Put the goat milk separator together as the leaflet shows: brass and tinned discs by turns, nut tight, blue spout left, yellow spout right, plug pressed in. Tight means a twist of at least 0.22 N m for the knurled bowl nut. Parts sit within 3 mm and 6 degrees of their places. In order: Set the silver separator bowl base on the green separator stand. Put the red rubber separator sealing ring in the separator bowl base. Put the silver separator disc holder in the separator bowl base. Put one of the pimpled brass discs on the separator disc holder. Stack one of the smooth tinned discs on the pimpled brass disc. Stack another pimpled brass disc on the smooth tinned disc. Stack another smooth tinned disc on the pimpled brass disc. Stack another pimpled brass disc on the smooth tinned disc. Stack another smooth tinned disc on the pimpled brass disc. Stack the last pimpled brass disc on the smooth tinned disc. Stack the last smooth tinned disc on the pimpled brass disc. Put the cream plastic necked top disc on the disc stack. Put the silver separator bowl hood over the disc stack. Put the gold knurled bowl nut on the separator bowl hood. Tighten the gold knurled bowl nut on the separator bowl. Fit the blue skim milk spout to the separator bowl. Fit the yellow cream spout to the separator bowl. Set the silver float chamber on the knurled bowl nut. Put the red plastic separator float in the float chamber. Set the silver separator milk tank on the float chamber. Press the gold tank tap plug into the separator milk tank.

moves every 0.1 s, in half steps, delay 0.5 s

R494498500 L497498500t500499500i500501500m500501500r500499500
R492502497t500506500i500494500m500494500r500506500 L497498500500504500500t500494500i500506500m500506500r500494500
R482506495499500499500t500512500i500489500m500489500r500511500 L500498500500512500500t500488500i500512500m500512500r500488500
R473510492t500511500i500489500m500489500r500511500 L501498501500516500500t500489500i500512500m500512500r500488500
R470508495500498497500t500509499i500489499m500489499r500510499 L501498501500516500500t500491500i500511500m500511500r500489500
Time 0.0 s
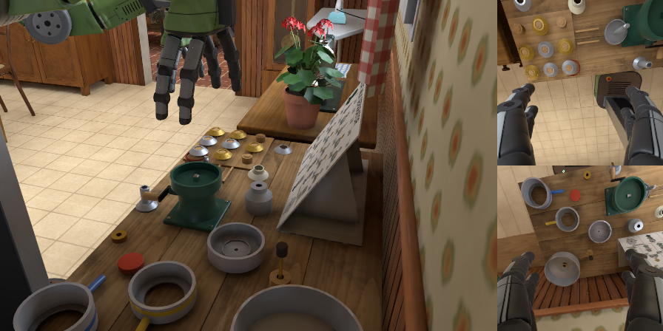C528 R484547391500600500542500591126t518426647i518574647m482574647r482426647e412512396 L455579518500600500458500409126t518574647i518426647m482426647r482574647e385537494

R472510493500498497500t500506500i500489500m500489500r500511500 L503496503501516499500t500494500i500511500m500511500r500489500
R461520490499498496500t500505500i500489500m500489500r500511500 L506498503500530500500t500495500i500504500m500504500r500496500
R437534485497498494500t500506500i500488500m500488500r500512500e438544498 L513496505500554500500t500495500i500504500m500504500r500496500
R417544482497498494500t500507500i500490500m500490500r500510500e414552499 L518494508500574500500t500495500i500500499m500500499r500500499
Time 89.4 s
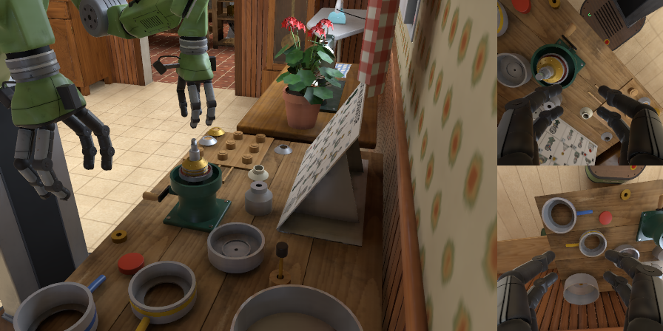C528 R437574379516598494537500593072t518456647i518544647m482544647r482456647e374552422 L470588476498600499454500589052t518534646i518466647m482467646r482534647e408539519

L494556605501488499500
L495560603501488499500
L495564600503488497500
L496566597503488497500
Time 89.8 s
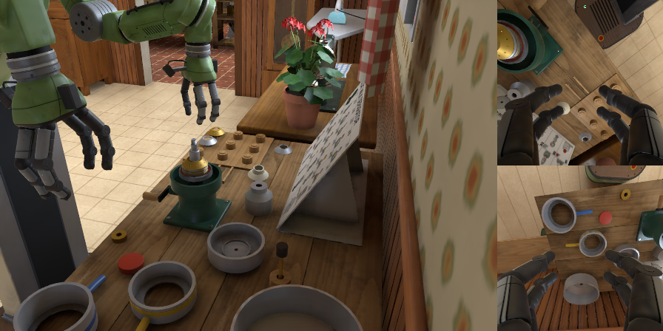C528 R437574379516598494537500593072t518456647i518544647m482544647r482456647e374552422 L470597499498600499446500584052t518534647i518466647m482467646r482535647e399543525

L497566596503488497500
L497564593501488499500
L496560586501490499500
L495552562503492497500
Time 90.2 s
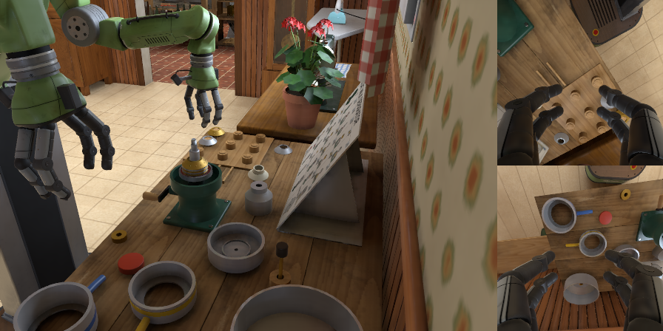C528 R437574379516598494537500593072t518456647i518544647m482544647r482456647e374552422 L469612523499600499438500578052t518534647i518466647m482467646r482535647e393547526

L496542534
L498524513
hold
hold
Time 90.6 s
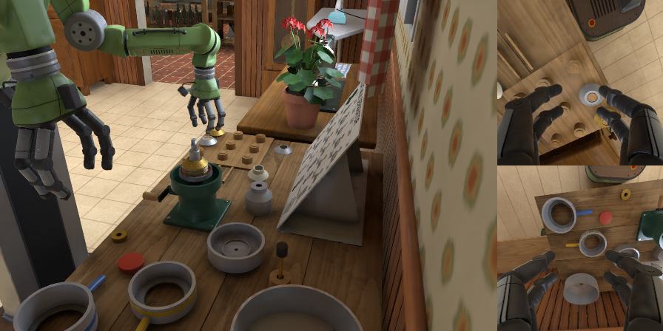C528 R437574379516598494537500593072t518456647i518544647m482544647r482456647e374552422 L468624540499600498432501574052t518534647i518466647m482467646r482535647e394549525

hold
L499516501
L499532501
L499534501
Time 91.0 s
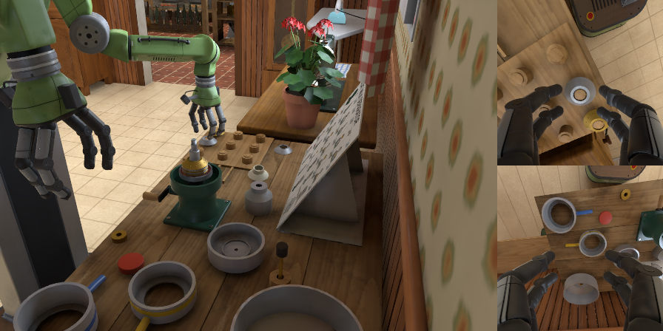C528 R437574379516598494537500593072t518456647i518544647m482544647r482456647e374552422 L468629544500600500431500572052t518534647i518466647m482467646r482535647e395550525

L499526501
L499514501
hold
hold
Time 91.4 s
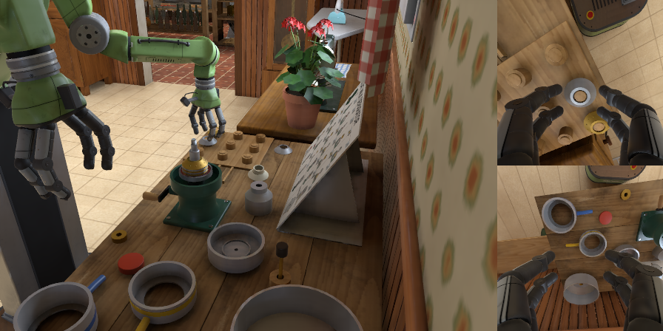C528 R437574379516598494537500593072t518456647i518544647m482544647r482456647e374552422 L468633544500600500431500572052t518534647i518466647m482467646r482535647e396551525

hold
Lt500494500i500505500m500505501r500494500
Lt500488500i500511500m500511501r500489500
Lt500488500i500512500m500512500r500488500
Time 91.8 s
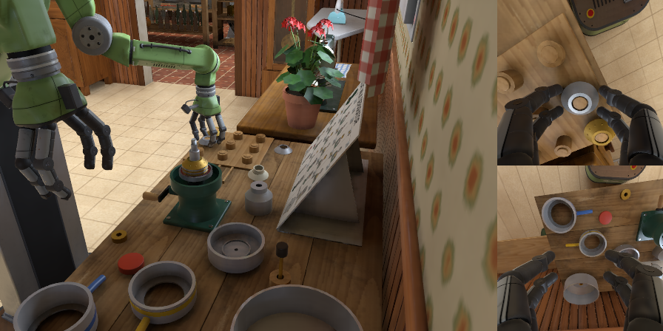C528 R437574379516598494537500593072t518456647i518544647m482544647r482456647e374552422 L468636544500600500431500572052t518534647i518466647m482467646r482535647e397551526

Lt500498499i500503499m500503499r500496499
Lt500496497i500507497m500507497r500493497
Li500505498
L499500501t500493498i500509498m500509498r500491498
L497494500t500494500i500508499
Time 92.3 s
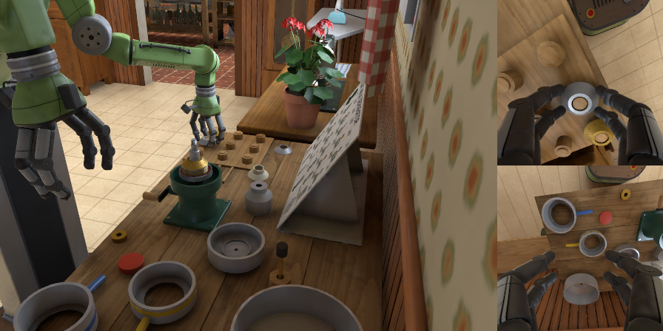C528 R437574379516598494537500593072t518456647i518544647m482544647r482456647e374552422 L468636544500600500431500572040t518527648i518472647m482472647r482528647e397551526

L499478499t500495500
L500456494
L501440475
L498438442
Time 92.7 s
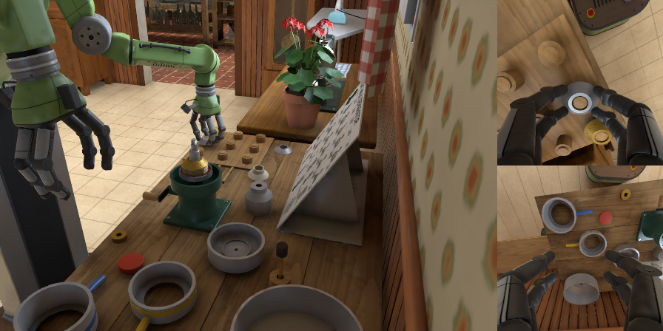C528 R437574379516598494537500593072t518456647i518544647m482544647r482456647e374552422 L468636544500600500431500572033t519524645i518475646m482475646r482526646e397551526

L500440418
L502444405
L502448402
L500450401
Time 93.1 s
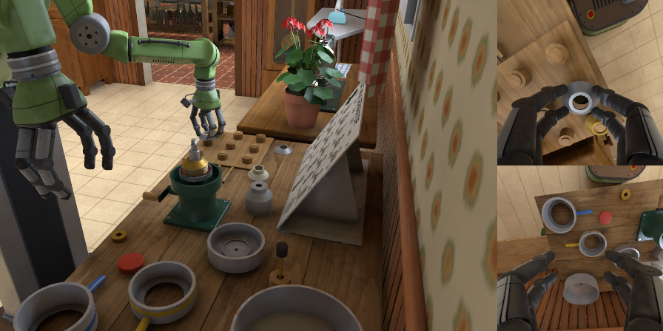C528 R438574379516598494537500593072t518456647i518544647m482544647r482456647e374552422 L468628542500600500431500572033t519523646i518475646m482475646r482526646e394550525

L502448400e517496503
L502448400
L503448401
L500450401
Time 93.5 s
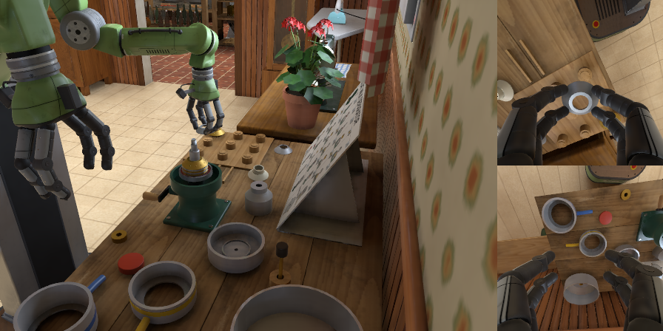C528 R437574379516598494537500593072t518456647i518544647m482544647r482456647e374552422 L469616523501600501431500572033t519523646i518475646m482475646r482526646e392547526

L502450400
L502448400
L502446400
L502446400
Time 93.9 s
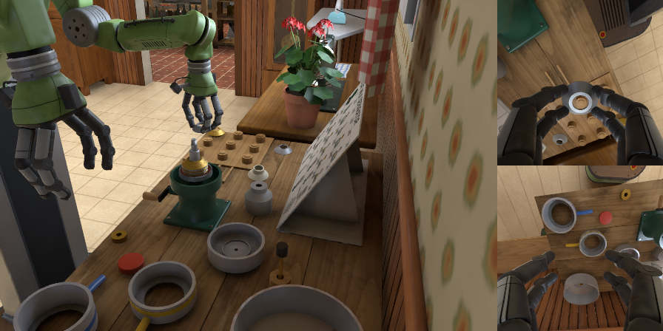C528 R437574379516598494537500593072t518456647i518544647m482544647r482456647e374552422 L469605502501600501431500572033t519523646i518475646m482476646r482526646e396546526

L500448401
L500448401
L502458405
L500474412
